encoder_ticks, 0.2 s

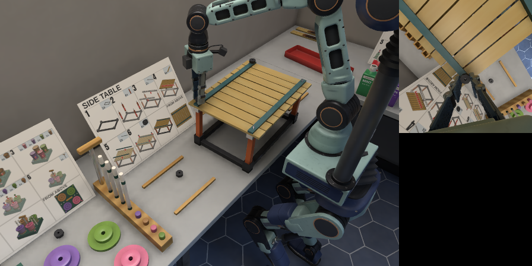R joints 0 18 36 93 -11 73 150, 440 227 231, 0 0 -100, -93 38 0, 25. Torso joints 274. Base. Camera -172 908 880, 49 -55 -67, -75 -67 0
2050,2251,2461,3108,1924,2876,3757,25,274,0,0,2048

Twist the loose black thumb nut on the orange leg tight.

2032,2251,2441,3110,1923,2876,3848,40,274,0,0,2048
